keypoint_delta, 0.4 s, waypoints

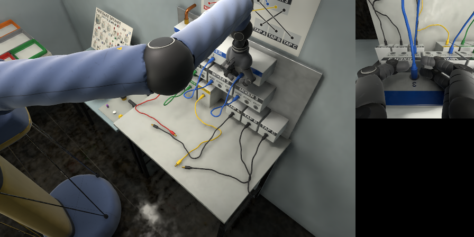R 210 800 797, 9 99 8, -67 0 74, 22, tips 0 -23 159, 15 22 160, -15 22 160. Base. Camera 1961, -5 80 60, 100 6 0

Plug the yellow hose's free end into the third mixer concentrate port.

R477457479497501503502500496t500500500i500500500m500500499 B500500500
